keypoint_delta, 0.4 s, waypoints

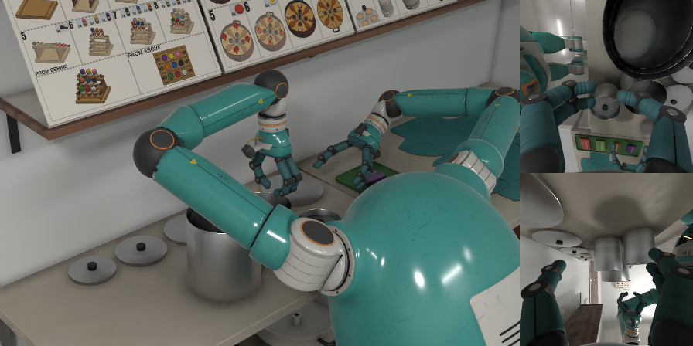R 212 989 1859, -60 57 -55, 67 0 -74, 119, tips 0 -69 146, 12 67 147, -12 67 147. L 43 877 1562, 5 100 -6, -67 8 73, 26, tips 0 22 130, 12 -21 131, -12 -21 131. Base. Camera 1110, 1 47 88, 100 -1 0

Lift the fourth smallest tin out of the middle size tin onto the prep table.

R500501500502499497496500504t500501500i500500500m500499500 L500500500502500496496500503t500501500i500500500m500500500 B500457501
